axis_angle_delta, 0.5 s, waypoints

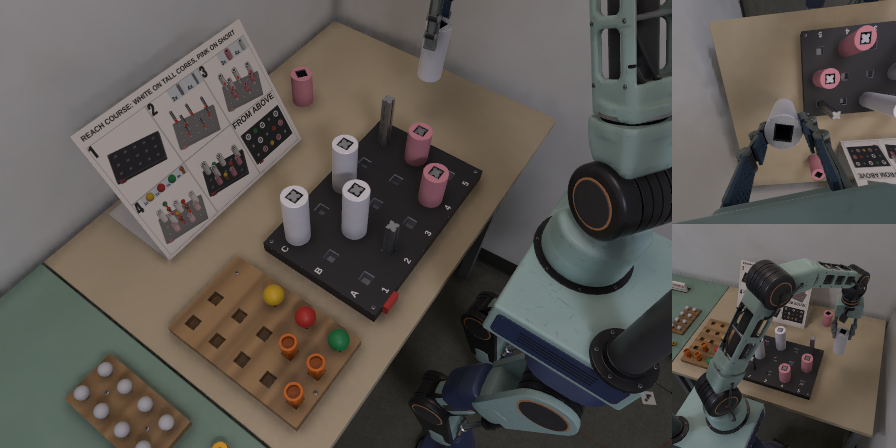R 473 -300 263, 0 -1 -100, -18 98 -1, 50. Camera 84 574 929, 33 -46 -82, -80 -59 0

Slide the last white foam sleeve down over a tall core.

position: 2.3 12.2 2.6; rotation: 0.07 0.09 0.99 7.1; gripper: 4.1
